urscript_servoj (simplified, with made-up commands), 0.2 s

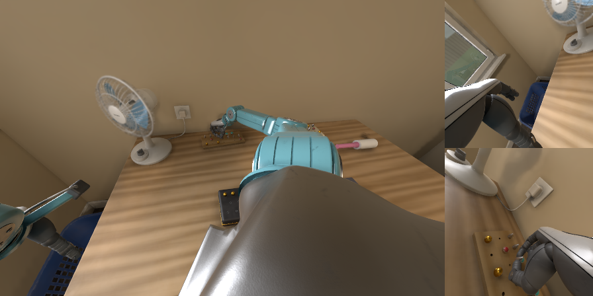R joints -6 65 18 66 76 -41 -12, 413 -705 34, 6 -2 -100, 93 -37 6, 1, tips 18 34 106, 19 57 108, 7 44 63. L joints 79 2 -66 107 34 -115 78, 471 -43 225, 0 0 -100, -100 0 0, 96, tips 15 12 123, 21 -106 124, 4 -106 125. Torso joints 251. Base. Head -68 42. Camera 123 -78 562, 28 -69 -67, -93 -38 0
right: servoj([-0.1081, 1.1390, 0.3158, 1.1523, 1.3278, -0.7159, -0.2107])
right: rq_move(252)
right: set_thumb([0.018, 0.034, 0.106])
right: set_index([0.019, 0.057, 0.108])
right: set_middle([0.007, 0.044, 0.063])
left: servoj([1.3806, 0.0369, -1.1559, 1.8689, 0.5853, -2.0123, 1.3632])
left: rq_move(0)
left: set_thumb([0.015, 0.012, 0.123])
left: set_index([0.021, -0.106, 0.124])
left: set_middle([0.004, -0.106, 0.125])
set_torso([0.251])
set_base([0.000, 0.000, 0.0000])
set_head([-1.1825, 0.7298])

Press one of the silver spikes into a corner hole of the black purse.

right: servoj([-0.1351, 1.1605, 0.3757, 1.1557, 1.4048, -0.7686, -0.3174])
right: rq_move(255)
right: set_thumb([0.018, 0.039, 0.104])
right: set_index([0.020, 0.052, 0.105])
right: set_middle([0.007, 0.045, 0.063])
set_base([0.000, 0.000, -0.0002])
set_head([-1.1802, 0.7309])
